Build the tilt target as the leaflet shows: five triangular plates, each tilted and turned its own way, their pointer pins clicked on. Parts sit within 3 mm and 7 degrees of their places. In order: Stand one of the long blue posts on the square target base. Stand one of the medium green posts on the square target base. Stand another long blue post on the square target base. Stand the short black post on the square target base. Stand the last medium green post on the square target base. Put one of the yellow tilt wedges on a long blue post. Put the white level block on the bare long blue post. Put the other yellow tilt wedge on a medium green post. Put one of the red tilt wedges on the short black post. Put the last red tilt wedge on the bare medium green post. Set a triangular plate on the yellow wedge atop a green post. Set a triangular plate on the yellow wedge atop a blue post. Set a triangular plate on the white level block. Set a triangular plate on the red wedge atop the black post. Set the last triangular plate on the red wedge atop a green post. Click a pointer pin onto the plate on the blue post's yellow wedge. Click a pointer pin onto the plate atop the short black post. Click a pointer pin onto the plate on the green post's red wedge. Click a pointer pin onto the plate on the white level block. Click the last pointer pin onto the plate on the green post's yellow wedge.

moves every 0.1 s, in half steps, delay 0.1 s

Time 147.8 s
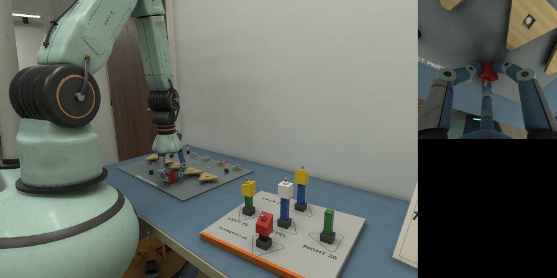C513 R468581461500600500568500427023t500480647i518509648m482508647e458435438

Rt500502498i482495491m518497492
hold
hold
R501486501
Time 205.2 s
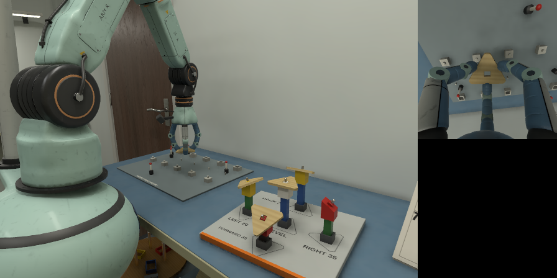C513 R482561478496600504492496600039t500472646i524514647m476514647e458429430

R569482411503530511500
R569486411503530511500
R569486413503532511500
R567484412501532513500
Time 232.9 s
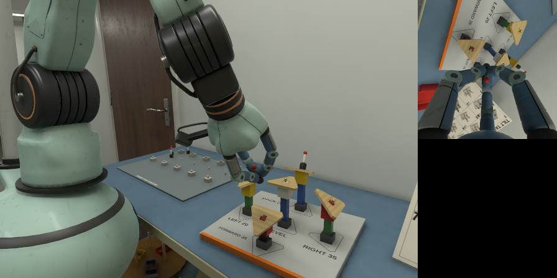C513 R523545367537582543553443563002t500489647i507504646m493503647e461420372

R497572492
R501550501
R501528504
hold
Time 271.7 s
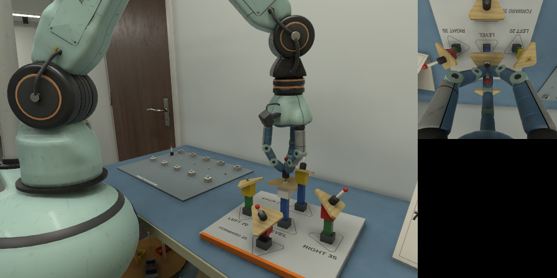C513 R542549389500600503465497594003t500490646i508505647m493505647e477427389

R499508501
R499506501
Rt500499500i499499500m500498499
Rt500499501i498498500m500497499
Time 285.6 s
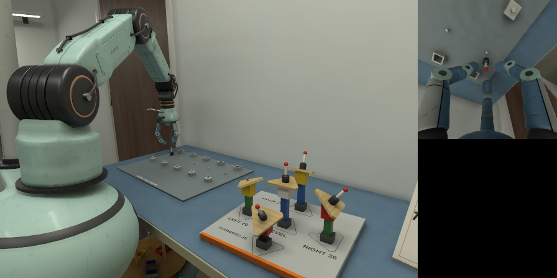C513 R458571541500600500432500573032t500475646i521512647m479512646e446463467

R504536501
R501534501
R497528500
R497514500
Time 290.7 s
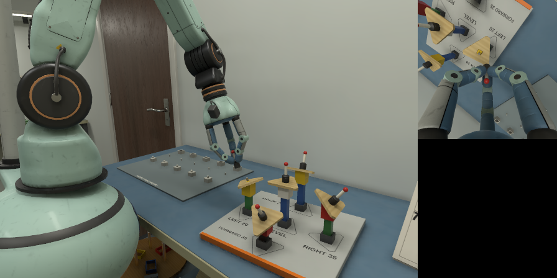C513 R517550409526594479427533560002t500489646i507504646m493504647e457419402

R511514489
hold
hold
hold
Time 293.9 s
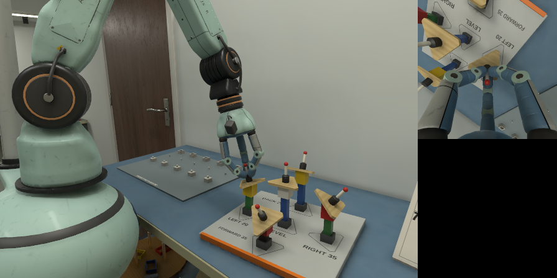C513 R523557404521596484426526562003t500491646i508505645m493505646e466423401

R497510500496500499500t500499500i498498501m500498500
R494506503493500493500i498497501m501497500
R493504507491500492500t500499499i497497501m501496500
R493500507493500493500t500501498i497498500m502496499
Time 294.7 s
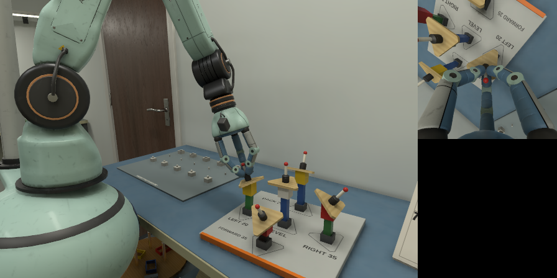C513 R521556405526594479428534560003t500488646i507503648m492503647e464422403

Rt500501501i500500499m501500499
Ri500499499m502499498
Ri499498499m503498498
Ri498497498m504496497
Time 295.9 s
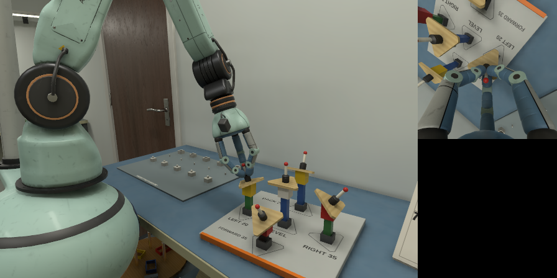C513 R522557405527594479428534560003t500489647i508503647m493504647e465422403

Rt500501500i499500500m501499500
Rt500498500i501498499m500499499
Rt500496500i503499499m498500499
Rt500495500i505501500m496502500
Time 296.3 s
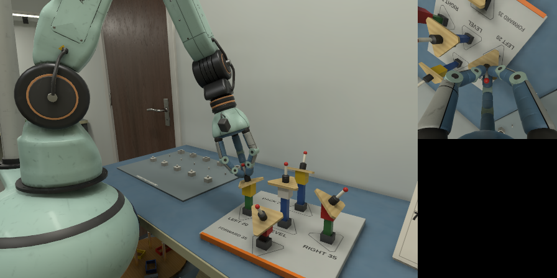C513 R522557405527594479428534560004t500489647i508505647m492505647e464422403

Rt500486500i513507500m487508500
Ri511508500
Rt500493499
Rm496502500
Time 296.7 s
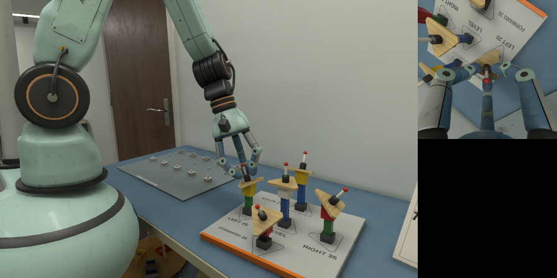C513 R522557405526594479428534560026t500476647i517509646m483510647e465422403

R499496501t500495500i507504501m494504500
R496482504t500495500i506503500
R494468506501500501500
R496456504506500506500m498501500
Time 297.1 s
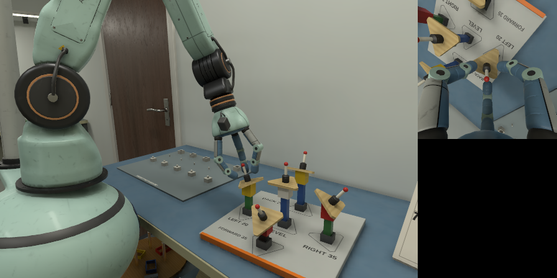C513 R521555405526594478428534560040t500471647i524514647m476514647e463422403

R500448503510500513500
R500436508514500520500
R499432516519500527500
R499432521520500528500
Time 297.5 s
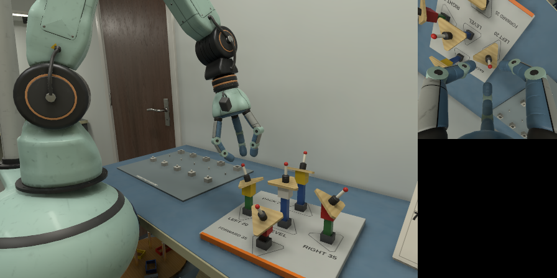C513 R520544407518597485425524562044t500470647i526515646m474515647e454418398

R499442524519500524500
R499466521514500517500
R500486514509500511500
hold
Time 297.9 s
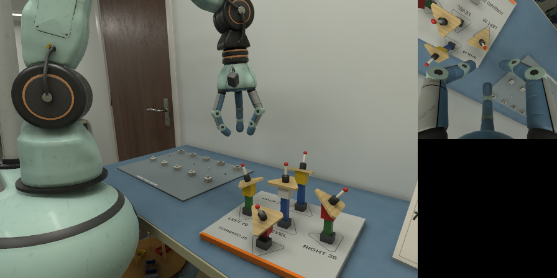C513 R519532412502600498423503564044t500470647i526515646m474515647e451417395

hold
hold
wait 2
R500502500
hold
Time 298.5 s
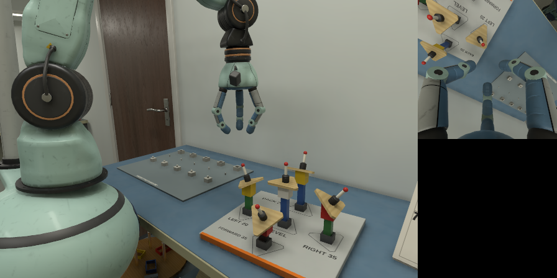C513 R520532413500600500423500564044t500470647i526515646m474515647e452417395

hold
hold
hold
hold
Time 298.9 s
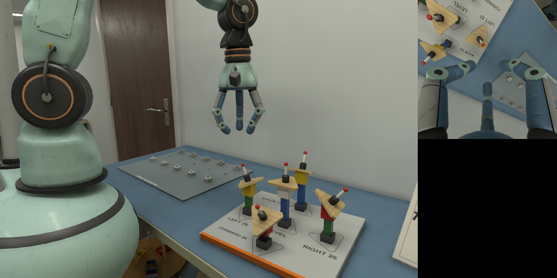C513 R519532413500600500423500564044t500470647i526515646m474515647e452417395

hold
hold
hold
hold
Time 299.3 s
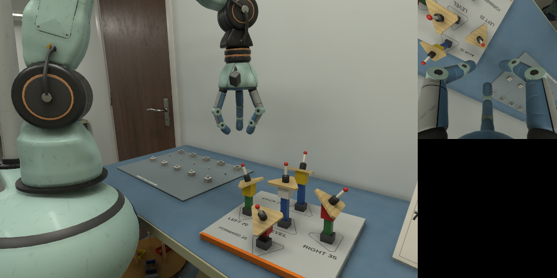C513 R519532413500600500423500564044t500470647i526515646m474515647e452417395

done
